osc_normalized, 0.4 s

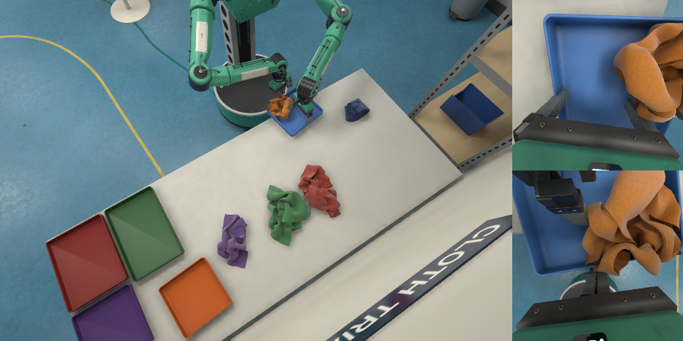R 520 -102 785, 23 3 -97, 13 -99 0, 2. L 665 -85 797, 1 0 -100, -100 0 -1, 108. Base. Camera 1210 -664 2015, -31 17 -94, 52 85 -1

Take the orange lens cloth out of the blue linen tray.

[-0.006, -0.001, 0.023, 0.000, 0.000, 0.000, 1.00, 0.000, 0.000, 0.000, 0.000, 0.000, 0.000, -0.96, 0.000, 0.000, 0.000]
